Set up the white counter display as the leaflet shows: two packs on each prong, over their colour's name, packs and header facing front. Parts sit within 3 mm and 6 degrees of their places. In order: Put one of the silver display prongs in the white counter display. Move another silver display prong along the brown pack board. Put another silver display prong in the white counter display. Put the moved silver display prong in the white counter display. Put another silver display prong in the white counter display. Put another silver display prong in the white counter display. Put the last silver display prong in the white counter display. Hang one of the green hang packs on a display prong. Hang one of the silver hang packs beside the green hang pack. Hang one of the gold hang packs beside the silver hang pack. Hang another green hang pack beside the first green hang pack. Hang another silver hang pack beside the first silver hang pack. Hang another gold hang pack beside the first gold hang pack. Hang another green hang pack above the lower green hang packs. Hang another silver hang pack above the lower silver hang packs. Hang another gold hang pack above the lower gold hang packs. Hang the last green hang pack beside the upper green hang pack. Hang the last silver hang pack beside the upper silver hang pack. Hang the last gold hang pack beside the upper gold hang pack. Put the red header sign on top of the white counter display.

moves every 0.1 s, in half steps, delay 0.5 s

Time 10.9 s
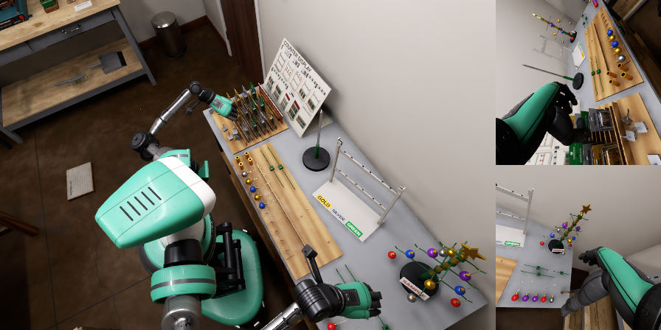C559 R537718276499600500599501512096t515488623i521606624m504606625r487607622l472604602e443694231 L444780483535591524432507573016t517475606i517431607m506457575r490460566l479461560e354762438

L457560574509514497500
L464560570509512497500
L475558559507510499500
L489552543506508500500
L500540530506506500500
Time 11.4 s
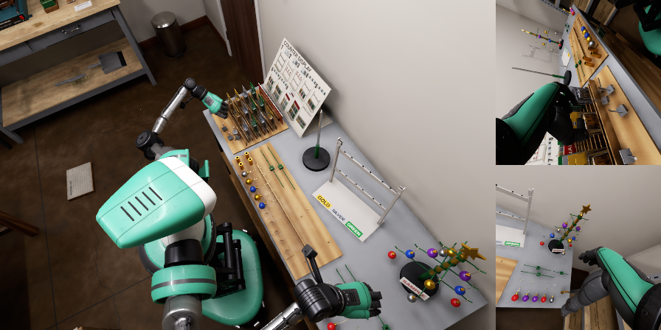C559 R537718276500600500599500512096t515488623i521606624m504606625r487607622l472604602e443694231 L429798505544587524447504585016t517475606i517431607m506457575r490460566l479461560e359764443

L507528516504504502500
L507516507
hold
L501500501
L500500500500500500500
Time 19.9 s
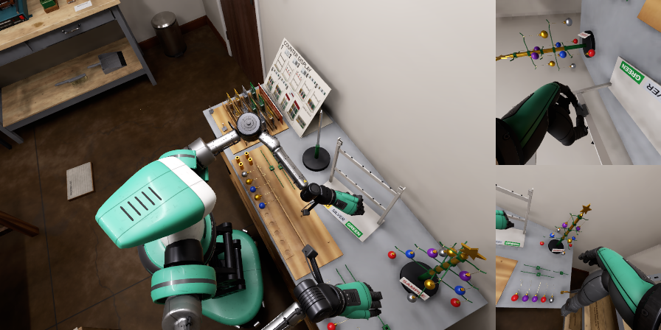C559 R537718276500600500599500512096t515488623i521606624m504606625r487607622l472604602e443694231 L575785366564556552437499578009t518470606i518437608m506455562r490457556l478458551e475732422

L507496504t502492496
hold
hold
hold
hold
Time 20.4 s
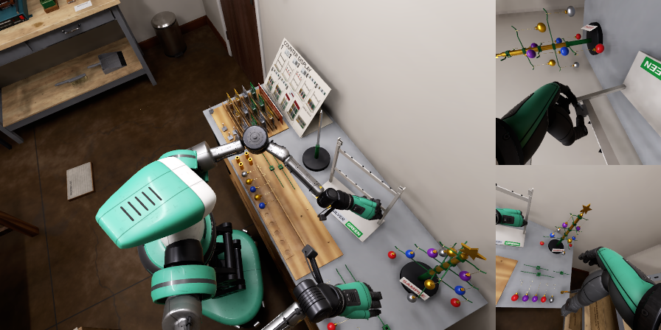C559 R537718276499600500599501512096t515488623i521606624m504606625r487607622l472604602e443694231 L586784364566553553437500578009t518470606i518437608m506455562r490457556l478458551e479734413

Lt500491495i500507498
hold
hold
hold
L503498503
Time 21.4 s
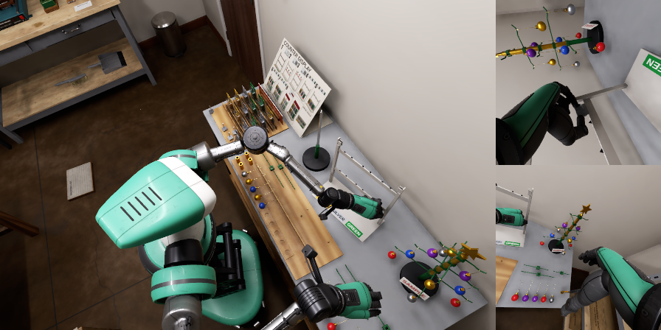C559 R537718276499600500599501512096t515488623i521606624m504606625r487607622l472604602e443694231 L586784365566553553437500578009t519470607i518438607m506455562r490457556l478458551e479734413

L507502507503500497500
L507502507504500496500
L507506504503500497500
L504506502503500497500
L503506503503500497500
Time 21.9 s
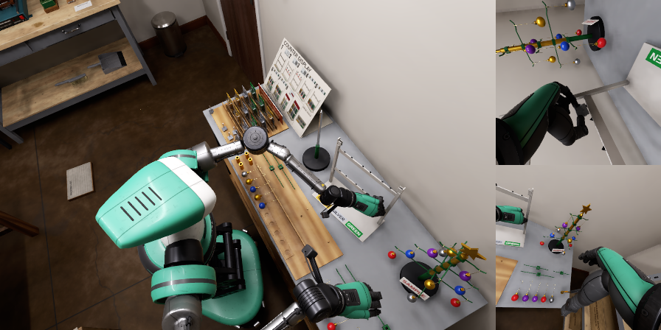C559 R537718276499600500599501512096t515488623i521606624m504606625r487607622l472604602e443694231 L588783367566552554437500577009t519470607i518438607m506455562r490457556l478458551e479734413

L504504504
L505502506
L504504504
L501508501
L499512499500500497500
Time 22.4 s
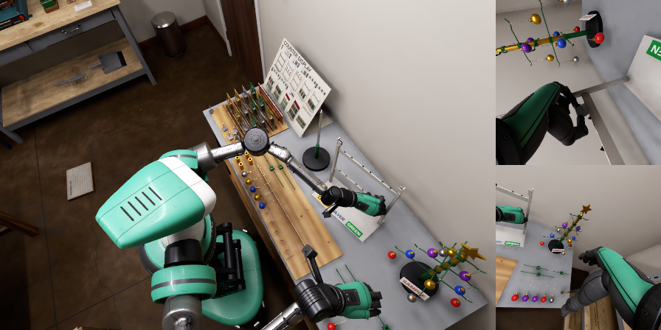C559 R537718276499600500599501512096t515488623i521606624m504606625r487607622l472604602e443694231 L590785368567549556437499577009t519470607i518438607m506455562r490457556l478458551e479736412

L499514499502500496500
L497514500504500496500
L496514498
L500500500
hold
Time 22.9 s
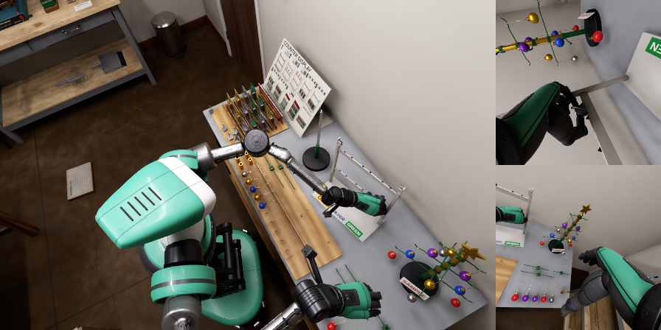C559 R537718276500600500599500512096t515488623i521606624m504606625r487607622l472604602e443694231 L591786368568548556437500577009t518470607i518437607m506455562r490457556l478458551e479737411

hold
hold
hold
hold
L499494499499502501500t500496496i501504499
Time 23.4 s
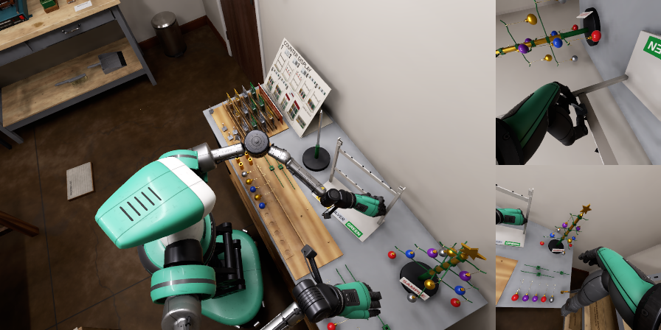C559 R537718276499600500599501512096t515488623i521606624m504606625r487607622l472604602e443694231 L591786369569546556437500577009t518470607i518437608m506455562r490457556l478458551e479738412

L497490497497502503500t499497497i500503499
L497484497497502506500m500500501
L496482496497500506500r500500501
L489484491496500504500
L483492488496500504500
L489496491497500506500
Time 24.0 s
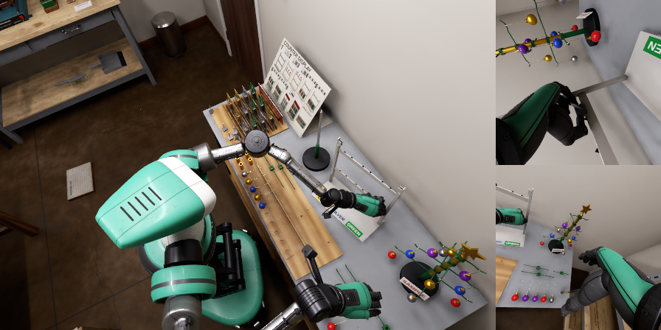C559 R537718276499600500599501512096t515488623i521606624m504606625r487607622l472604602e443694231 L590786368569547556437500578009t519470606i518436608m506455562r490457556l478458551e479737412

hold
hold
hold
hold
hold
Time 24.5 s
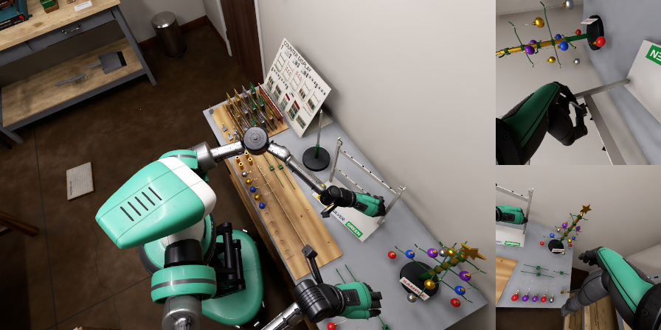C559 R537718276500600500599501512096t515488623i521606624m504606625r487607622l472604602e443694231 L588783366567552554438499578009t518469606i517436609m506455563r490457557l478458551e479734413

L499500501
L501502504500498497500
L503506509
L503506509t500498499i501505498
L505506509503500497500
L505506506
L506506503502500496500
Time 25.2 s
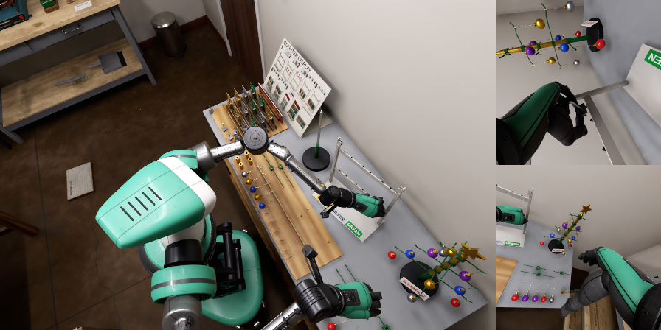C559 R537718276499600500599501512096t515488623i521606624m504606625r487607622l472604602e443694231 L588783366566552554437499578009t518469606i517436609m506455563r490457557l478458551e479735413

L506504503502500496500
L504504504
L505502506501500499500
L504502504
L500504500
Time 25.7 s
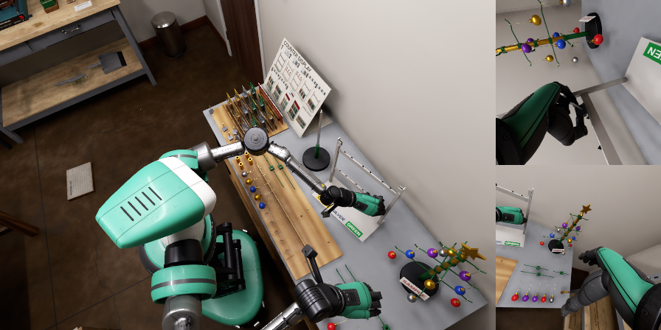C559 R537718276499600500599501512096t515488623i521606624m504606625r487607622l472604602e443694231 L590785368567549555437500577009t518470606i518436608m506455563r490457557l478458551e479736413

L497508497501500499500
L497510497503500497500
L494512497503500497500i501505498
L494516497503500497500t500496498i501507497
L500500500500500500500t500495497i501508496r500500499
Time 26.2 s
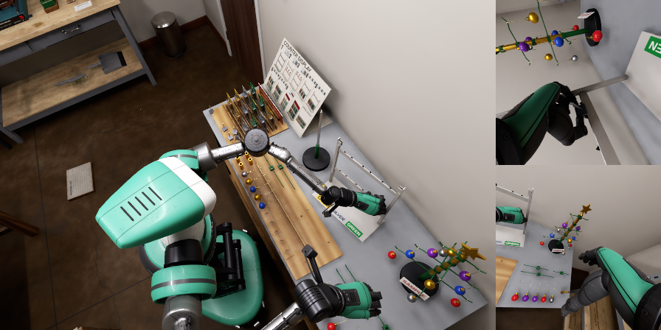C559 R537718276499600500599501512096t515488623i521606624m504606625r487607622l472604602e443694231 L591786369568548555437500577009t518470606i518436608m506455563r490457557l478458551e479738413

hold
Lt501493497i502509496m500500499
hold
hold
L500500500
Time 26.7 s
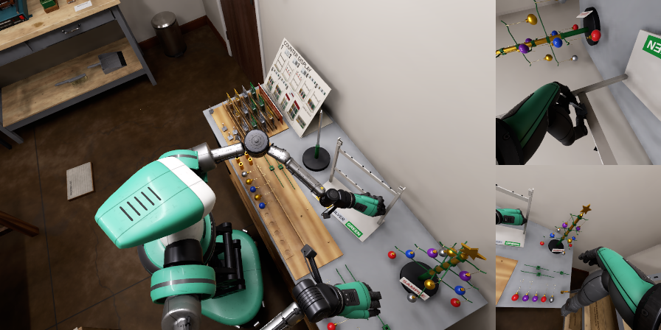C559 R537718276500600500599500512096t515488623i521606624m504606625r487607622l472604602e443694231 L590787369569546556436501577009t518470606i518436608m506455563r490457556l478458551e479739413

L499498499501502501500t500491496i501509496
L497492497500502503500i502510496
L496486496498502504500t501492496i502509496
L495482494497502506500t501495497i501506498
L490484493497500506500t501496498i500505498
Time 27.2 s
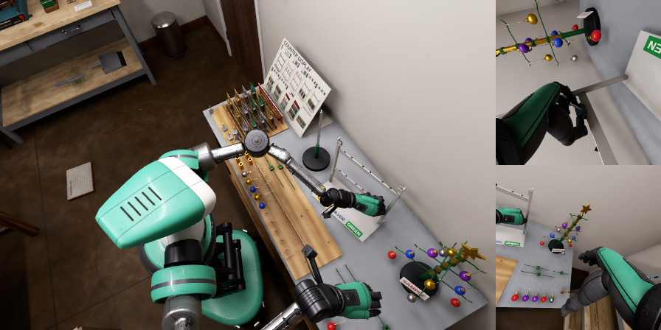C559 R537718276500600500599501512096t515488623i521606624m504606625r487607622l472604602e443694231 L590786369569546556437500577009t518470607i518437608m506455562r490457556l478458551e479738413

L485490490496500507500m500500501
L486496488
L493498496497500503500
hold
hold
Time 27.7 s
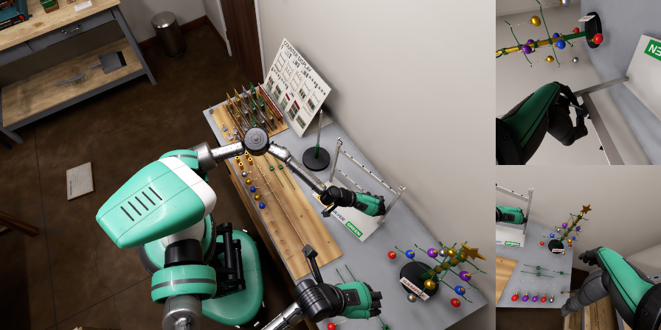C559 R537718276500600500599501512096t515488623i521606624m504606625r487607622l472604602e443694231 L588784367567550554438499578009t518470607i518437608m506455562r490457556l478458551e479736413

hold
hold
L500500500
L504504502
L507508504500498497500
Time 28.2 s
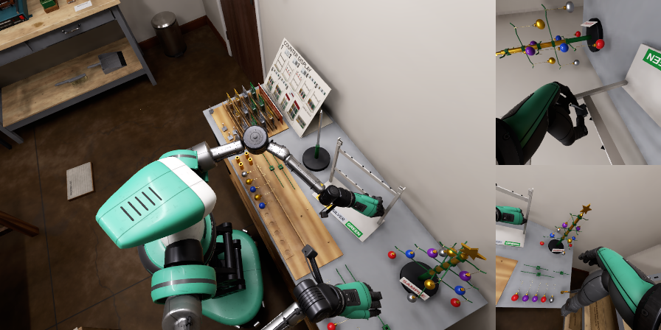C559 R537718276499600500599501512096t515488623i521606624m504606625r487607622l472604602e443694231 L587783366566552553438499578009t518470607i518437608m506455563r490457556l478458551e478735414

L507508504
L507506504
L505504506503500497500
L504504504504500496500
L504504504
L505504506500500497500
L507504507t501495497
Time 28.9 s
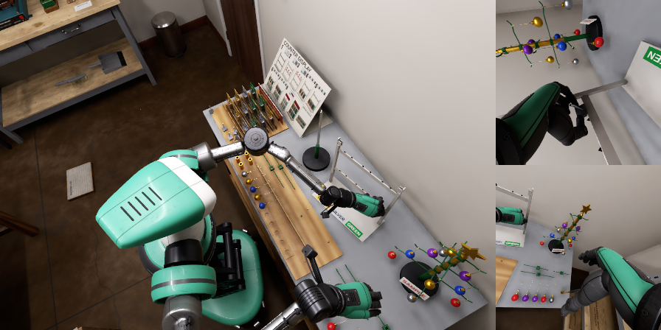C559 R537718276499600500599501512096t515488623i521606624m504606625r487607622l472604602e443694231 L589785367567551554437500578009t518470607i518437608m506455563r490457556l478458551e479737413

Li501506497
Lt501496498i501505498m500501501r500501501l501500501
L503508503501500499500m500501503r500501502l501501502
L500512503503500497500m500501503r500501503l501501503
L501500501500500500500m500500503r500501503
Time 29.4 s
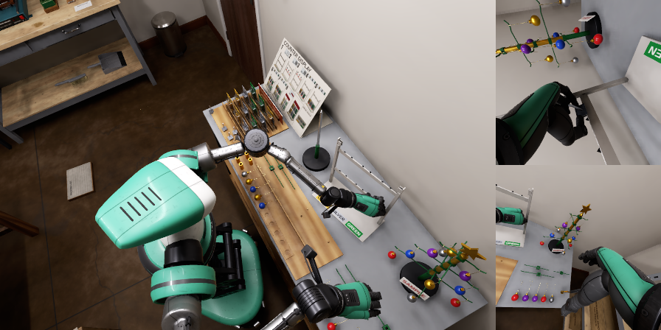C559 R537718276500600500599500512096t515488623i521606624m504606625r487607622l472604602e443694231 L590786368568549555437500578009t518470606i518437608m506455563r490457556l478458551e479738413

L505496506500500500500t501497499m500500502
Lm500500502l500500501
Lr500500501
hold
hold
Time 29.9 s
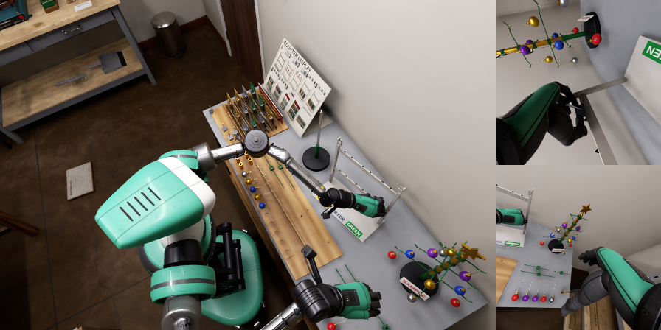C559 R537718276500600500599500512096t515488623i521606624m504606625r487607622l472604602e443694231 L589786368568548555437500578008t518470606i518436608m506456567r490458559l479460554e479738413

L503496506
L501492507500498500500
L503488506500498503500
L500486500498500504500
L490488493496500504500t500495498i500506498m500500499r500500499
L483494488494500505500t500496498i500505498m500500497r500500498l500500498
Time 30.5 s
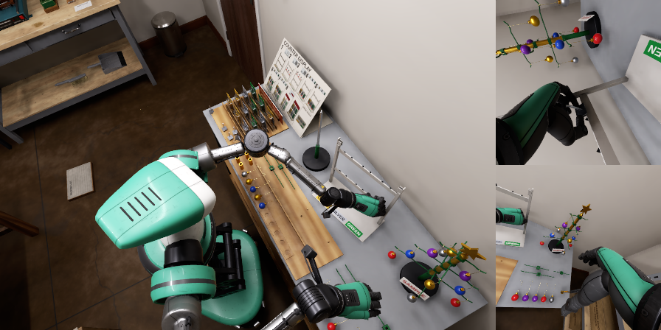C559 R537718276500600500599500512096t515488623i521606624m504606625r487607622l472604602e443694231 L590786368568548555437500578009t518470606i518437608m506456568r490458561l479460555e479738413

L489496491r500499497
Lm500500497l500499498
hold
hold
hold
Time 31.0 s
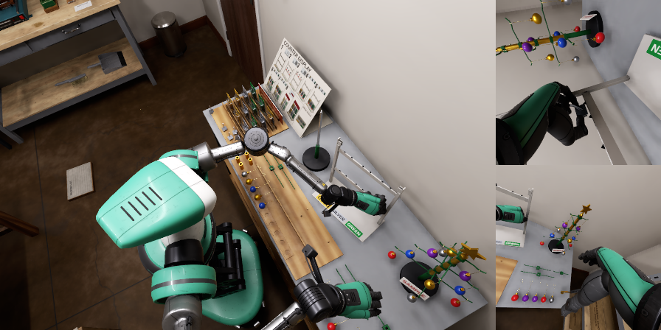C559 R537718276499600500599501512096t515488623i521606624m504606625r487607622l472604602e443694231 L589784368566551555437500577009t518470607i518437608m506456568r490458560l479460555e479736414

L499500499504500496500
L499502499509500489500
L499502499513500485500
L497502500515498483500
L499502499515498481500
L499502499515498481500
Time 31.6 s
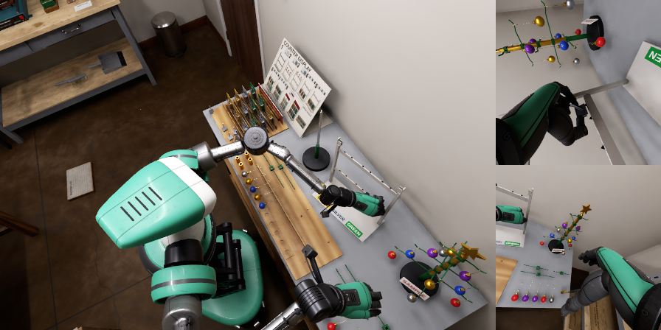C559 R537718276499600500599501512096t515488623i521606624m504606625r487607622l472604602e443694231 L588783367566552554437500577009t518470607i518437608m506456564r490458558l478459552e479736414

L499502499515500483500
L497502500512500486500
hold
L500500500
hold
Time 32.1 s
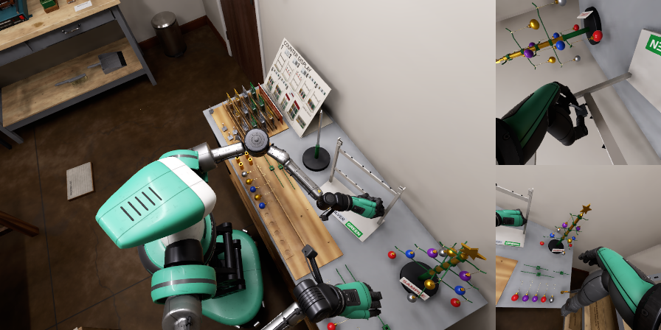C559 R537718276499600500599501512096t515488623i521606624m504606625r487607622l472604602e443694231 L588783367573532561436500577009t518470607i518437608m506456564r490458558l478459552e479740413

hold
hold
L500500500501500499500
L501500501503498494500e502498493
L503504503504498493500
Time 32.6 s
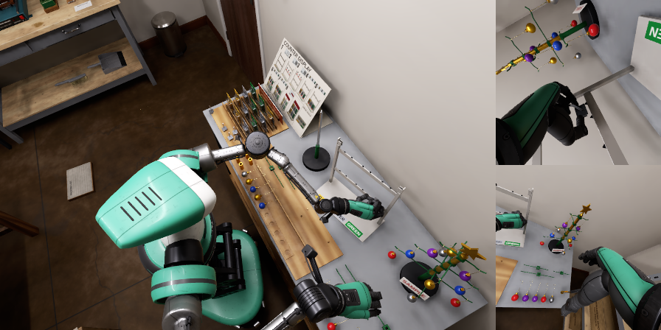C559 R537718276499600500599501512096t515488623i521606624m504606625r487607622l472604602e443694231 L588783367574524562436500577009t518470607i518437608m506456564r490458558l478459552e479741412

L504504504504500496500
L504506504503500497500
L504506504502500496500
L504506504503500497500
L504504504
hold
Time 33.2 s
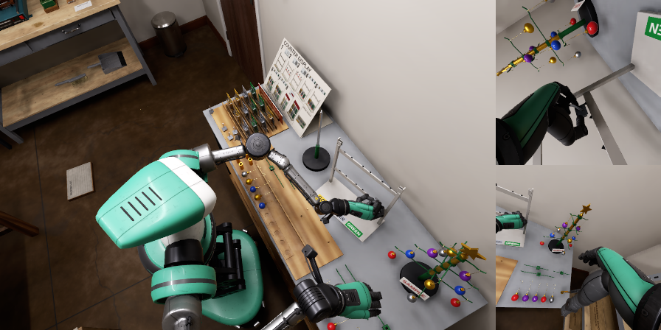C559 R537718276499600500599501512096t515488623i521606624m504606625r487607622l472604602e443694231 L589784367575520563435500576009t518470607i518437608m506456564r490458558l478459552e480741411

hold
hold
hold
hold
hold
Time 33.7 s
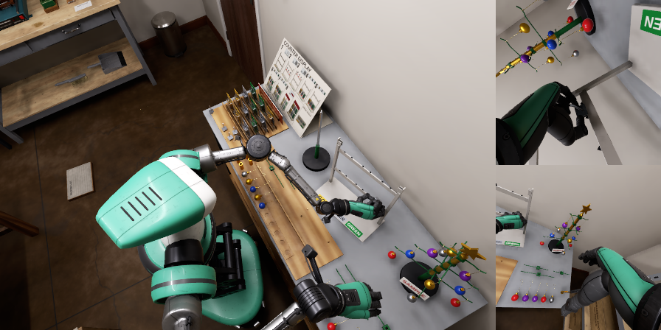C559 R537718276499600500599501512096t515488623i521606624m504606625r487607622l472604602e443694231 L590785368575518564435500576009t518470607i518437608m506456564r490458558l478459552e480743410

L501500501
L503500503499500499500
L503504503
L500506503
L499510501i501506498m500499499r499500499l500500499
L500512500501500499500t500494498i501507497
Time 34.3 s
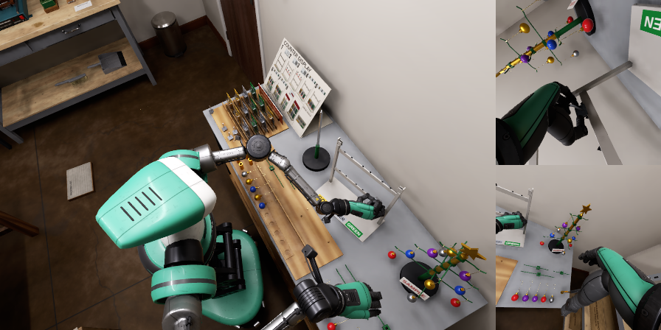C559 R537718276499600500599501512096t515488623i521606624m504606625r487607622l472604602e443694231 L590785368575518564435500576009t518470607i518437608m506456564r490458558l478459552e480743410

L499512499503500497500t500496498i501506498
L499516499503502497500t500495497i501506497r500499499
L504496502499500501500t501493497i502508496
L503484503499500501500
Lm500500499
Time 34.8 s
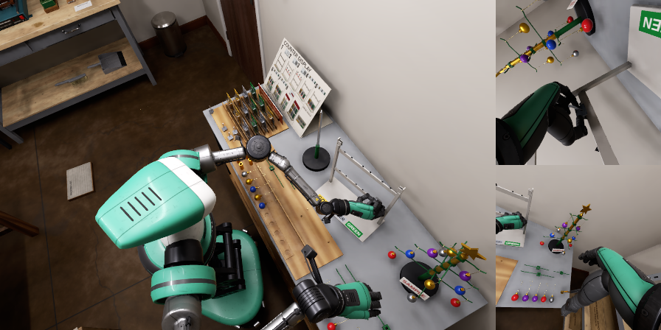C559 R537718276500600500599500512096t515488623i521606624m504606625r487607622l472604602e443694231 L590786368575517564435501576009t517470607i518437608m506455564r490458557l478459552e480744410

L500500503
hold
hold
L503500503497502503500t500492496i501509496
L503498506494506508500t501491496i501510495
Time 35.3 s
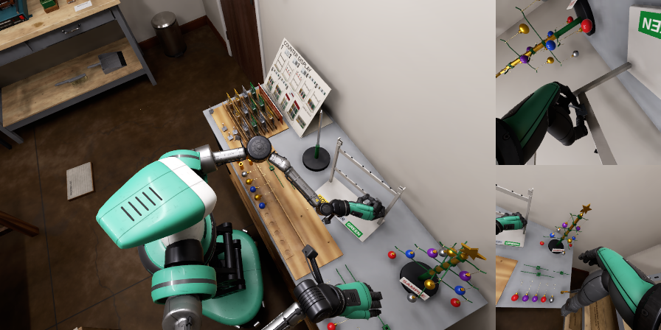C559 R537718276499600500599501512096t515488623i521606624m504606625r487607622l472604602e443694231 L590786368576517563436501577009t518470607i518437608m506455563r490457556l478459551e480744410

L503496506494508511500
L504496507493506510500
L503498506496504507500
L503502506
L501506504501500499500
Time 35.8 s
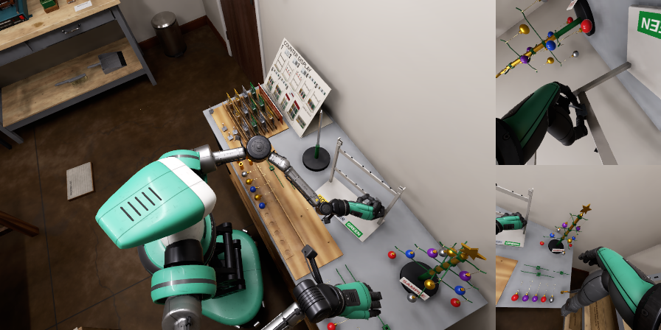C559 R537718276500600500599500512096t515488623i521606624m504606625r487607622l472604602e443694231 L590786368576520561437501578009t518470607i518437608m506455562r490457556l478459551e479744411

L500510503506496492500
L500512500509494486500t501493497i502509495m500500501
L500512500512494483500
L499512499512494486500
L497512500509496489500
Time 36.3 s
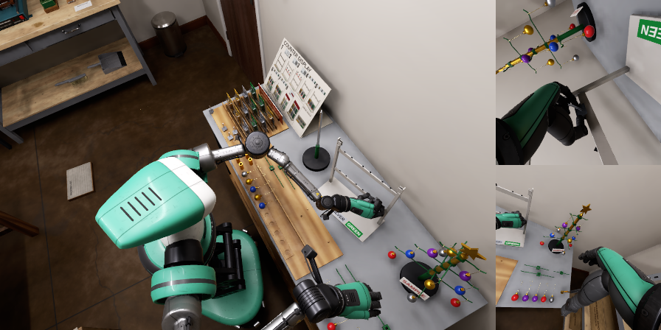C559 R537718276500600500599500512096t515488623i521606624m504606625r487607622l472604602e443694231 L590787369577525559439500580009t518470606i518437608m506455562r490457556l478459551e479742413

L497508500t500493497i501509496r500501501
L500504500t500495498i501506498r500501500
Lt500496498r500500499
Lt500495498r500499499
Lt501496498
